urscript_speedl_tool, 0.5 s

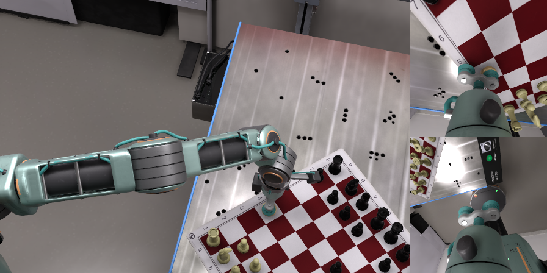R -113 1231 257, 0 100 0, -24 0 -97, 40. L 141 1484 654, 0 100 0, -24 0 -97, 0. Camera 1502, -1 87 49, 100 1 0

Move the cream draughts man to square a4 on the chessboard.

speedl(in_tool([0.000, 0.000, 0.000, 0.00, 0.00, 0.00]), a=5) # right
rq_move(0) # right
speedl(in_tool([-0.001, 0.001, 0.009, 0.00, 0.00, 0.00]), a=5) # left
rq_move(255) # left
